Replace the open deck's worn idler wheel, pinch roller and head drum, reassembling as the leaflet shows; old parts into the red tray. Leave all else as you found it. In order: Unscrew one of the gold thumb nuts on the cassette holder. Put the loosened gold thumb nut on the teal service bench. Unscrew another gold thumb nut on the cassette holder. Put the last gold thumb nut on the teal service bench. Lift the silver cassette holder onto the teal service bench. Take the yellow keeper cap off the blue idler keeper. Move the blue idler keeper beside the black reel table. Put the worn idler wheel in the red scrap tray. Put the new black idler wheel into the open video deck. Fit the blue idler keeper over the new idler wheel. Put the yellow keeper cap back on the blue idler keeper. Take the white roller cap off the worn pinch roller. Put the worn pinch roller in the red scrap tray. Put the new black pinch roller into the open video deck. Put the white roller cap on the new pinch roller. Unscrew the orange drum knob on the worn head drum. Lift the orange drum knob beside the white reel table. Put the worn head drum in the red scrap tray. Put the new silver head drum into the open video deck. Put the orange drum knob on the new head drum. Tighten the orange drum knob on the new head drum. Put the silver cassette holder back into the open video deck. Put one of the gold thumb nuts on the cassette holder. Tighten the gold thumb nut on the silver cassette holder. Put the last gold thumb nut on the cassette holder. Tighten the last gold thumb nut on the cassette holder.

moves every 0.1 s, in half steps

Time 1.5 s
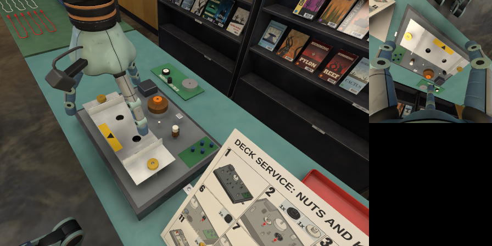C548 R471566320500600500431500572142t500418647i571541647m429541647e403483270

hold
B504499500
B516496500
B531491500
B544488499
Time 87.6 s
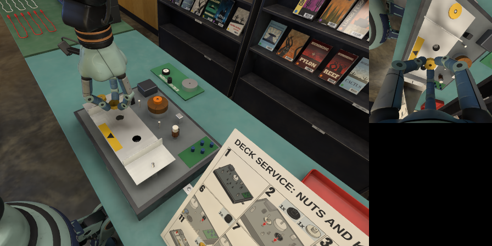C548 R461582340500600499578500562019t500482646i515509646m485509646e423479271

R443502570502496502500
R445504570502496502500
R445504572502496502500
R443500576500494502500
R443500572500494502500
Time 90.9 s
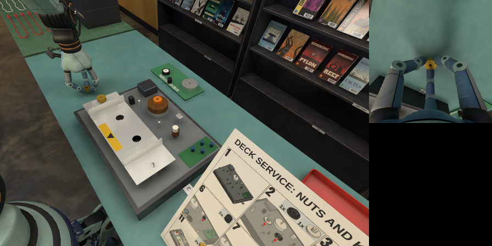C548 R417618394499600500567500574020t500482647i515509647m484509647e427499329

R500504498
R500506500
R500508500
R500506500
R500506498
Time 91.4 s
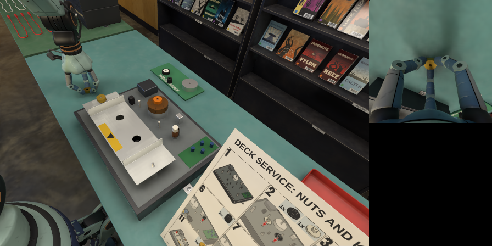C548 R417620394500600500567500574020t500482647i515509647m484509647e427499329

R498506500
R500500500t500510495i488492494m513494494
Rt500511494i487492493m514493493
R500500500
Rt500511495
hold
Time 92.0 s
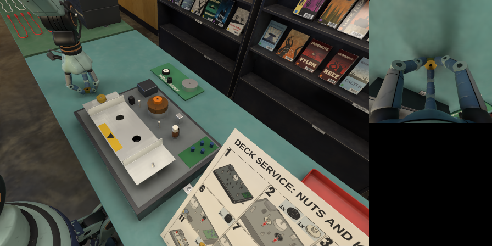C548 R417620394500600500567500574019t500483646i515509647m485509647e427499329

hold
Rt500507497i491494495m509495496
Rt500502499i497498499m503498499
Rt500499500i501501500m499501500
Rt500497500i503502500m497502500
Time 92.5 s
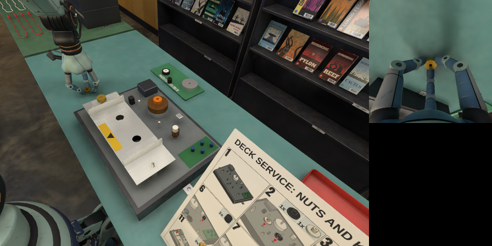C548 R417619394500600500567500574023t500481646i516510647m483510647e427499329

Rt500495500i505503500m495503500
Rt500493500i506503500m494503500
Rt500496500i504502500m496502500
hold
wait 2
R500494500
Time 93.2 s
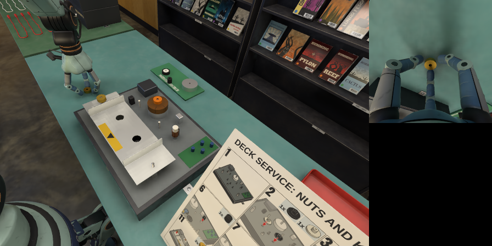C548 R417620394500600500567500574035t500475646i522513647m478513647e427499329

R500486500500498500500
R500474502
R500464502
R500450502
R498440500
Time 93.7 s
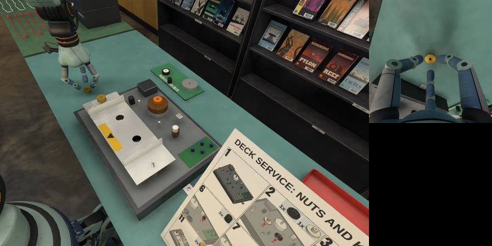C548 R417611394499600500567500574035t500475646i522513647m478513647e428496325

R500428498500498500500
R502422496
R509422485
R518430475
R531442460498498500500
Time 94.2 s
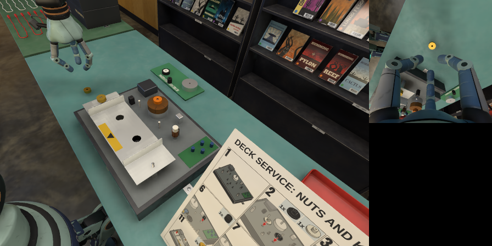C548 R418591391499600501566500575035t500475646i522513647m478513647e429490314

R539456451
R546472443
R550486437
R552494434500498498500
R554494434
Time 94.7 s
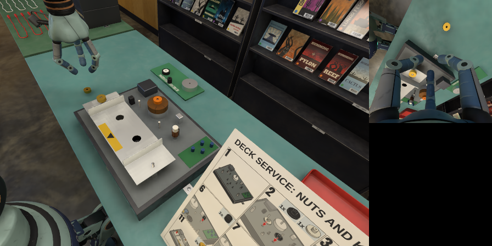C548 R431584375499600501565500576035t500475646i522513647m478513647e432484297

R554496434
R552500440498498500500
R547508449
R535518460
R520528475
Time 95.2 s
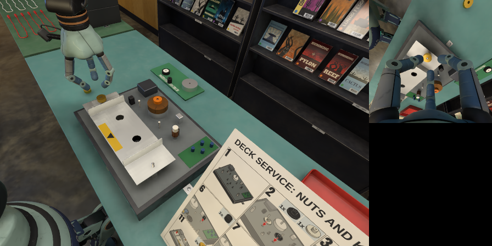C548 R444586360499600500564500577035t500475646i522513647m478513647e431481285

R509530487
R504522494
R500512498
R500506500
hold
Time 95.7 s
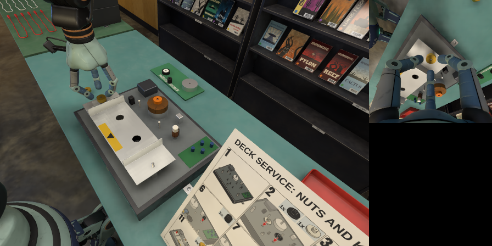C548 R445591358500600500564500577035t500475646i522513647m478513647e432481286

hold
hold
R498508502500498500500
R498514502
R500518502
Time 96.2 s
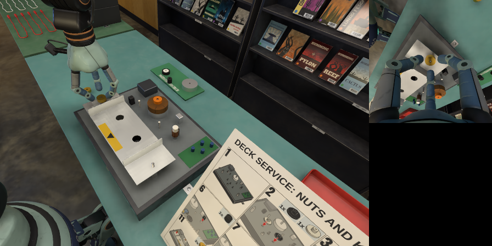C548 R445593359500600500563500577035t500475646i522513647m478513647e432482287

R502516502
R502512502
R500510502
R500508500
R500506500
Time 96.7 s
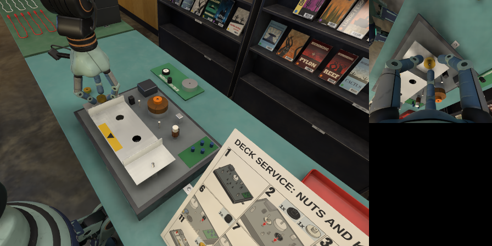C548 R445596359500600500563500577035t500475646i522513647m479513647e433482290

Rm500499500
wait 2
Rt500504500i495497500m504497500
hold
Rt500504500i495497500m504497500
Rt500504500i495497499m504497500
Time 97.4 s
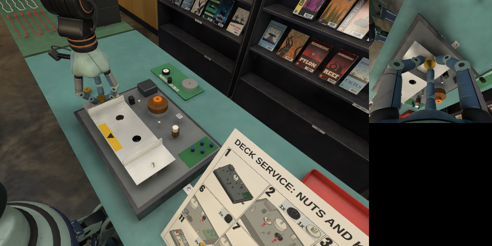C548 R445596359500600500563500577026t500478646i518510647m483510647e433482290

Rt500505500i495497500m504497500
Rt500499500i495497500m500499500
Rt500503499i497498499m504498498
R500502500t500509496i490494494m511493494
Rt500513495i487492492m515491492
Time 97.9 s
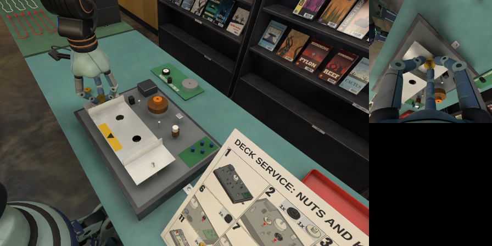C548 R445596359500600500563500577020t500480647i514508647m485509647e433482290

hold
Rt500511495
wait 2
R500500500500494500500
R500500500500486500500
hold
R500500500500496500500
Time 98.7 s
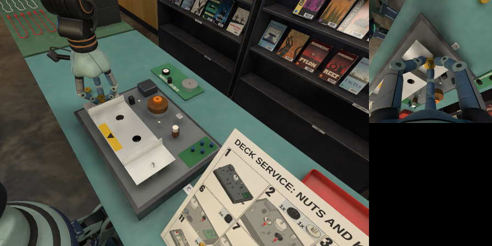C548 R445596359500600500558500581019t500481646i513509646m485509646e433482290

hold
hold
R500500500500492500500
R500500500500486500500
R500500500500490500500
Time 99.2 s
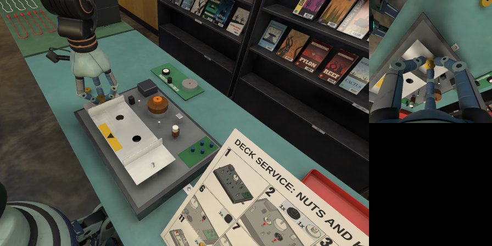C548 R445596359500600500554500584019t500481646i513509646m485509646e433482290

hold
Ri489490493
hold
R502500500500498500500
R500500500500492500500
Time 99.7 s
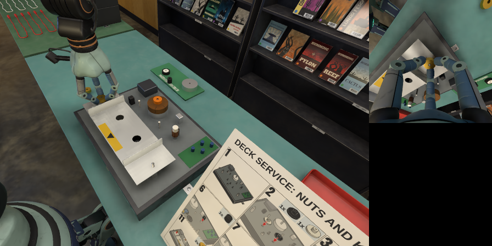C548 R445596359500600500551500586019t500480646i513508646m485509646e433482290

R500500500500486500500
R500500500500490500500i489491493m513492493
R500500500500496500500
hold
hold
R500500500500492500500
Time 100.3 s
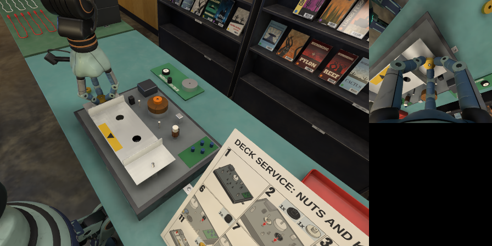C548 R445596359500600500546500589019t500480646i513508646m485509646e433482290

R500500498500486500500
R500500498500490500500
R502500500500496500500
Rt500512494i488489491m515491492
Rt500514493i486488490m516490491
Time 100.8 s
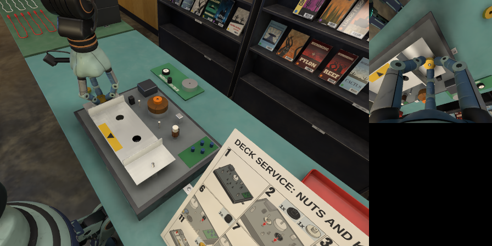C548 R445596359500600500540500592019t500480646i514508646m485509646e433482290

R500500498t500515493i484487489m517489490
Ri485488490m516490490
R498500496500496500500t500514494m516490491
R498500496500476500500m515490491
R500500498500454500500
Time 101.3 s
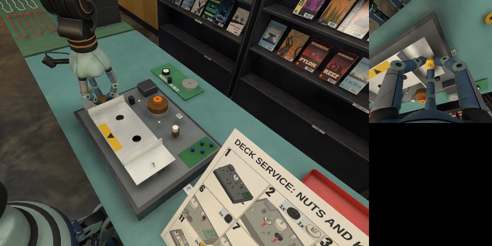C548 R445596359500600500529500596019t500481646i513508646m485509646e433482290

R500500498500432500500t500513494i486488491
R500498498500418500500
R500498498500410500500
R500500498500408500500
R502500498500410500500
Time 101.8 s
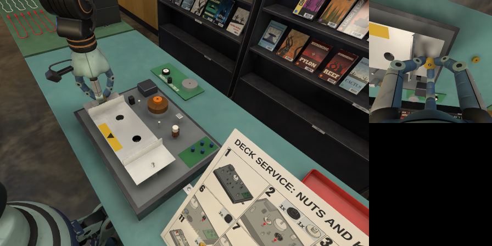C548 R445596359500600500453500588019t500481646i514509646m485509646e433482290

R502500498500410500500
R502500498500408500500
R502500498500408500500
R502500498500410500500
R502500500500408500500m514489491
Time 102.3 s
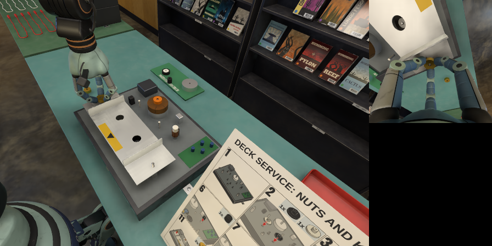C548 R445596358500600500403500523019t500481646i514509646m485509646e433482290

R502500500500408498500
R502500500500410498500
R504500502500424500500
R504500502500440500500
R502498502500466500500
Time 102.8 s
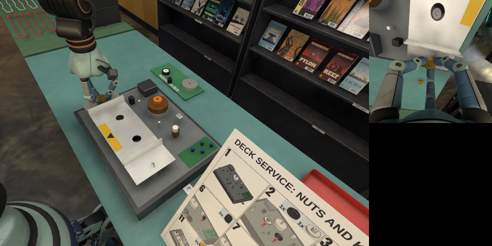C548 R445596358500600500410500457019t500481646i513509646m485509646e433482290

R502496502i487487490
hold
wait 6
R500500500
hold
Ri488487491m514489492
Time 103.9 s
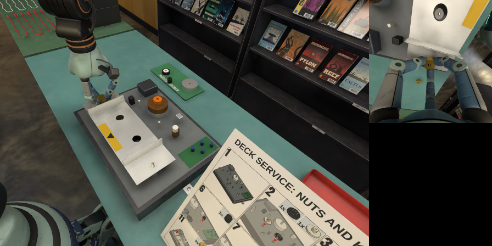C548 R445596358500600500411500455019t500481646i513508646m485508646e433482289

hold
R500500500
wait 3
Rt500509496i491491494m510493494
Rt500503499i497497499m503498499
Rt500499500i501501500m499501500
Rt500497500i503502500m497502500
Rt500496500i504502500m497502500
hold
Rt500499500i503501500m497501500
Ri503501500m498501500
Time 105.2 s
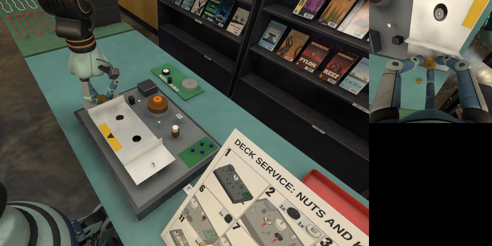C548 R445596358500600500411500455029t500476647i518511646m480511647e433482289

R500498500
R502490502m499501500
R502482504500506500500
R502486502500526500500
R500496502500552500500
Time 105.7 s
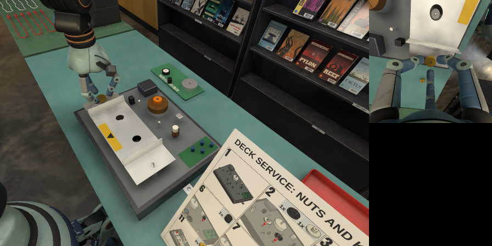C548 R445594359500600500405500468031t500476647i520512646m479512647e432482288

R500500500500576500500i501500500
R500500500500592500500
R500500500500596500500
R500500500500596500500
R500500500500598500500
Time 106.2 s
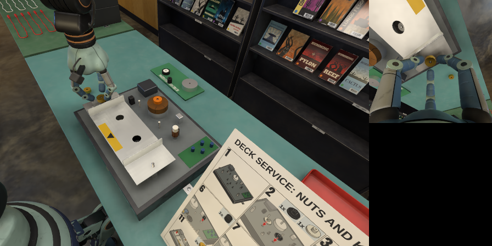C548 R445594359500600500414500551032t500476647i521512646m479512647e432482288

R500500500500598500500
R500502500500598500500
R500502500500598500500
R502500500500598500500
R502500500500598500500
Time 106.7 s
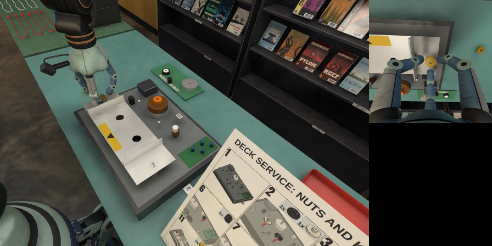C548 R445594358500600500489500599032t500476647i521512646m479512647e432482288

R500500500500600500500
R500500498500596500500
R500500498500580500500
R500500500500560500500
R500504502500532500500
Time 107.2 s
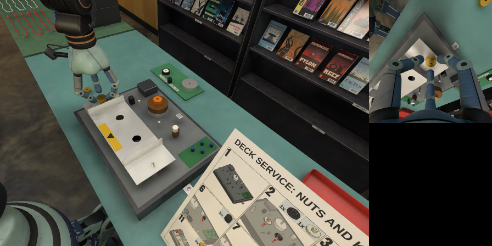C548 R445594358500600500558500581032t500476647i521512646m479512647e432482288

R498508500
R498510500
R500508500
R500506500500500500500
hold
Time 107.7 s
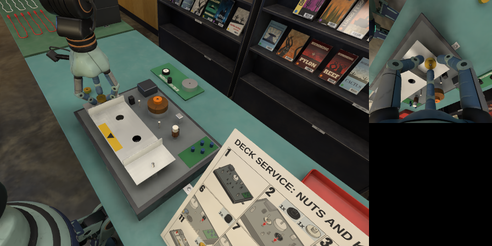C548 R445596358500600500559500581032t500476647i521512646m479512647e433482289

hold
Rt500505500i496498500m504498500
hold
Rt500505500i496498500m504498500
Rt500505500i496498500m504497500
Rt500499500i496498500m504497500
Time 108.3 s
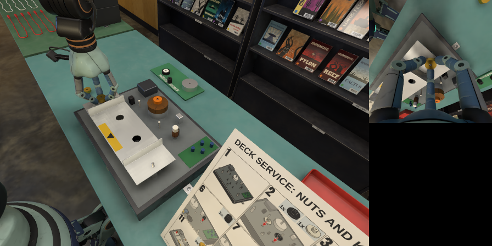C548 R445596358500600500559500581022t500481647i517509647m483510647e433482289

Rt500499500i498499500m501500500
Rt500506497i494497497m507496496
Rt500512495i488493493m513493493
R500500500500494500500t500515493i484491490m517490490
R500500500500472500500t500514494
R500500500500448500500t500513494
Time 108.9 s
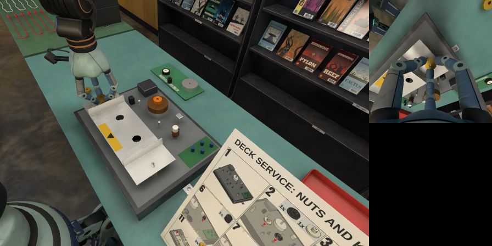C548 R445596358500600500547500588019t500482646i515509646m484508646e433482289

R500498500500424500500i485492492m517492491
R500498500500406500500
R500498500500400500500
R500498500500398500500
R500500502500398500500
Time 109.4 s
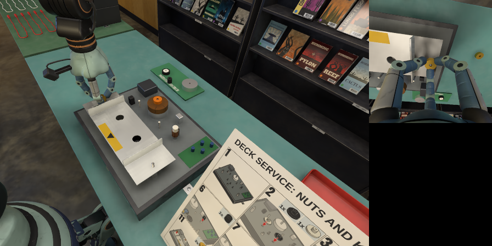C548 R445596358500600500461500592019t500482646i515509646m484508646e433482289

R500500502500400500500
R500500502500400500500
R500500502500400500500
R500500502500400500500
R500500502500400500500
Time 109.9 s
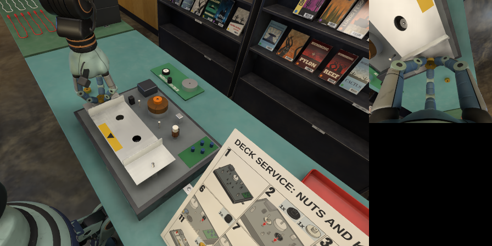C548 R445596358500600500403500522019t500482646i515509646m484508646e433482290

R500500502500402500500
R500500500500404500500i485491491m517493491
R500500500500416500500
R498500500500438500500
R498498500500468500500
